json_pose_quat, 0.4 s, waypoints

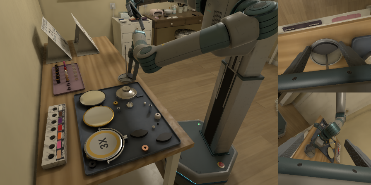R 454 -404 308, -10 94 -33, 61 32 72, 128. L 516 -187 21, 19 5 -98, -25 97 0, 89. Base. Camera 583 848 614, -9 -81 -58, -99 11 0
{"right": {"position": [0.454, -0.404, 0.308], "rotation": [0.225, -0.239, -0.781, -0.531], "gripper": 0.128}, "left": {"position": [0.516, -0.187, 0.021], "rotation": [0.100, -0.124, 0.987, 0.014], "gripper": 0.089}, "base": [0.000, 0.000, 0.000]}

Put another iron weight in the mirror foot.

{"left": {"position": [0.508, -0.187, 0.049], "rotation": [0.099, -0.111, 0.989, 0.013]}}
